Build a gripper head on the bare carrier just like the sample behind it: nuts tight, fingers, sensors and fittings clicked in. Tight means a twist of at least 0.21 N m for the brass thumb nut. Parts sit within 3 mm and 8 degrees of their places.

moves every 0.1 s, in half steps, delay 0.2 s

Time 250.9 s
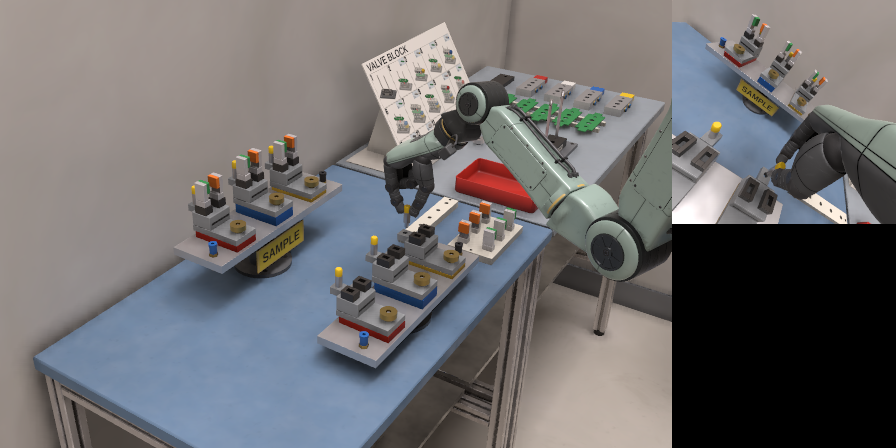C530 R536690589500600501417500556000t519541648i522567650m508553576r487551568e612662511

hold
R500500500
R500504500
R498508501
R499508503
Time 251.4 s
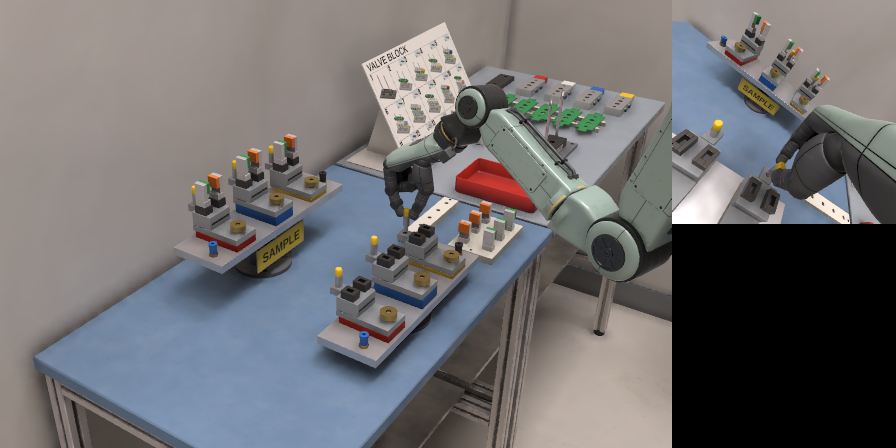C530 R536691590500600500417500555000t519541648i522567650m508553576r487551568e612662511

R499504503
R499502503
R499504503
R500506500
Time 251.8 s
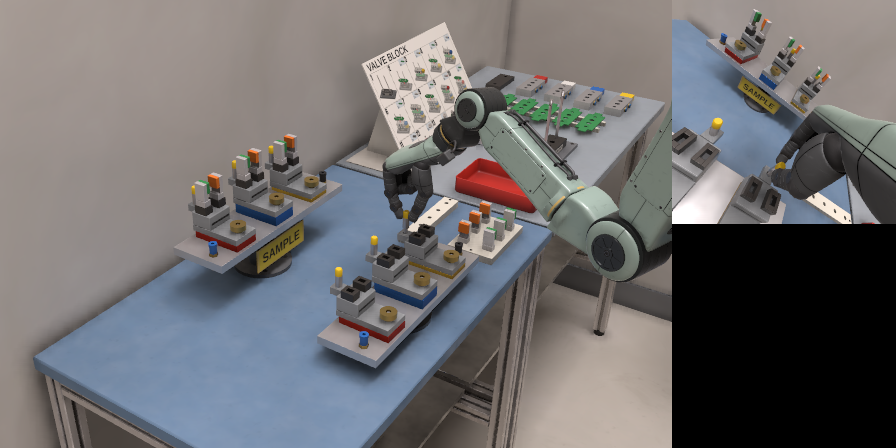C530 R535693590500600500417500555000t519541648i522567650m508553576r487551568e612662511

R499508498
R499510498
R500510500t503516495m500501500r500501500
R500508500
